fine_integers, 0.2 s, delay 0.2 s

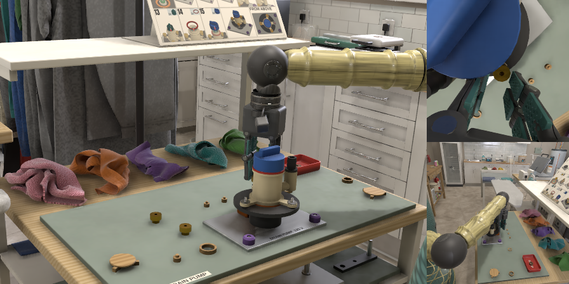R 666 -275 107, 0 0 -100, 96 29 0, 31. Camera -42 660 533, 64 -71 -30, -73 -68 3
66649,-27527,10663,-18698,-25238,-86,3147

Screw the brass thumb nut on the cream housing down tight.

67758,-26526,10743,-6845,-30651,-48,3156
